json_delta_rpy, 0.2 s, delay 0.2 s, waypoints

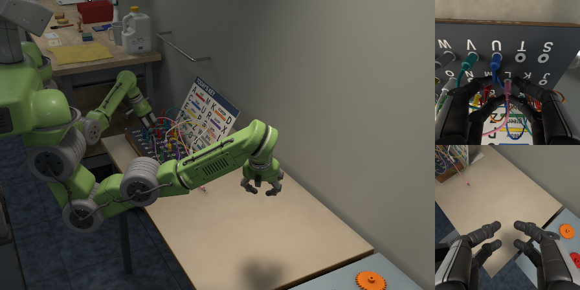R 584 -338 303, 34 40 -85, 76 -65 0, 21, tips 19 -18 147, 18 19 147, -18 18 147, -18 -19 147. L 562 526 88, 38 1 -92, -2 100 0, 29, tips 18 15 147, 18 -30 147, -18 -8 146, -18 8 146. Base. Camera -28 -1268 1051, 39 78 -49, 89 -45 1

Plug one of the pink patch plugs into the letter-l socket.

{"right": {"position": {"x": 0.8, "y": 1.2, "z": 0.3}, "rotation": {"roll": 0.1, "pitch": -0.1, "yaw": 0.1}, "grip": 0.16, "thumb": {"thumb_x": 0.0, "thumb_y": -0.1, "thumb_z": 0.0}, "index": {"index_x": 0.0, "index_y": 0.1, "index_z": 0.0}, "middle": {"middle_x": 0.0, "middle_y": -0.1, "middle_z": 0.0}, "ring": {"ring_x": 0.0, "ring_y": -0.4, "ring_z": 0.0}}, "left": {"position": {"x": 0.0, "y": 0.0, "z": -18.0}, "rotation": {"roll": -0.3, "pitch": 1.0, "yaw": -0.1}, "grip": 0.30, "thumb": {"thumb_x": 0.0, "thumb_y": 0.0, "thumb_z": 0.1}, "index": {"index_x": 0.0, "index_y": -9.9, "index_z": 0.0}, "middle": {"middle_x": 0.0, "middle_y": 6.0, "middle_z": -2.0}, "ring": {"ring_x": 0.0, "ring_y": -6.2, "ring_z": -2.2}}, "base": {"forward": 0.1, "left": -0.1, "turn_left": 0.0}}
